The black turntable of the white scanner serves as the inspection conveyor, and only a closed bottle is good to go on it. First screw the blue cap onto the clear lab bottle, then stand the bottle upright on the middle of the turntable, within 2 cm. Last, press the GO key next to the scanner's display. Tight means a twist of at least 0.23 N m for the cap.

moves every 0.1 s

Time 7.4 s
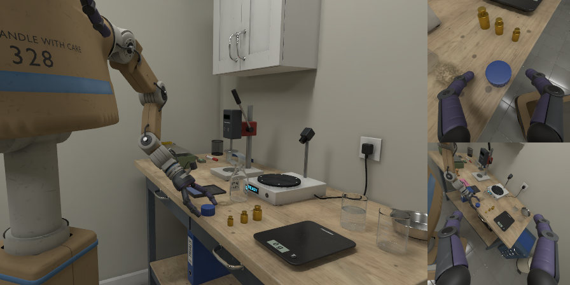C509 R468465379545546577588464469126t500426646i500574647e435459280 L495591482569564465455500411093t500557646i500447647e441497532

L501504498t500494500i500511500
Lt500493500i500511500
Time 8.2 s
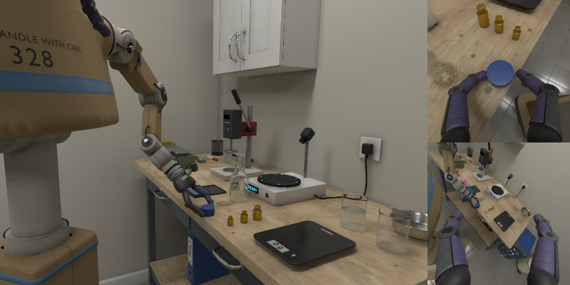C509 R468465379545546577588464469126t500426646i500574647e435459280 L495591482568564465455500411049t500539646i500473647e441498531

Lt500488500i500506500
Lt500488500i500505500
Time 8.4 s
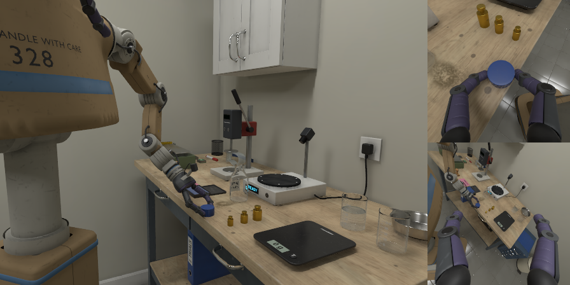C509 R468465379545546577588464469126t500426646i500574647e435459280 L495591482568564465455500411043t500533647i500474647e441498531

L499495500t500494498i500514496
L499486500t500485495i500531487
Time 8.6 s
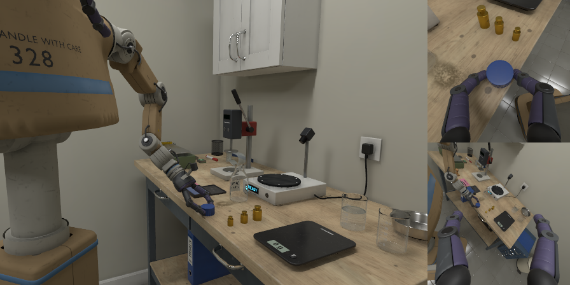C509 R468465379545546577588464469126t500426646i500574647e435459280 L495590482568564465455500411041t500532647i500474647e441497532

L501475503500499500500t500475490i500544476
L504465510500498500500t500472490i500541478
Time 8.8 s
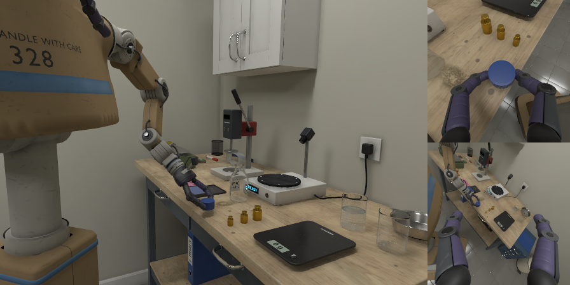C509 R468465380545545577588464469126t500426646i500574647e435459280 L496584483569565466456500410039t500533646i500477646e442493533

L506460518500497500500t500470490i500540479
L509458522499496499500t500471490
